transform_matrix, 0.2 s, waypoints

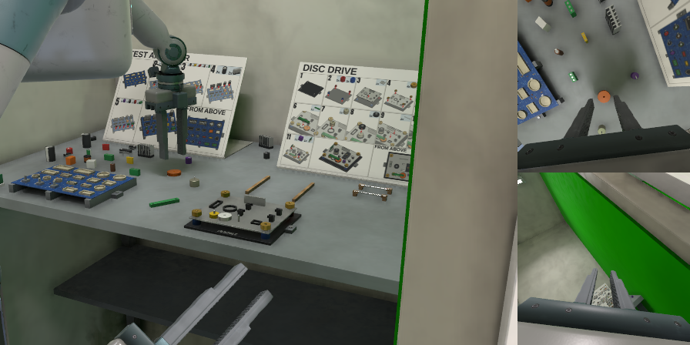R 220 -214 170, 81 36 46, 59 -43 -69, 30. L 325 707 60, 0 0 -100, 88 47 0, 48. Base. Camera 23 -802 512, 32 89 -31, 94 -33 1
right matrix: 0.052 0.586 0.809 0.220 -0.827 -0.430 0.364 -0.214 0.561 -0.687 0.462 0.170; gripper: 0.030
left matrix: -0.468 0.884 -0.004 0.325 0.884 0.468 -0.002 0.707 0.000 -0.005 -1.000 0.060; gripper: 0.048
base: 0.000 0.000 0.000

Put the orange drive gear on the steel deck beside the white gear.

right matrix: 0.052 0.585 0.809 0.220 -0.827 -0.429 0.363 -0.214 0.560 -0.688 0.462 0.170
left matrix: -0.468 0.884 -0.004 0.325 0.884 0.468 -0.002 0.706 0.000 -0.005 -1.000 0.061
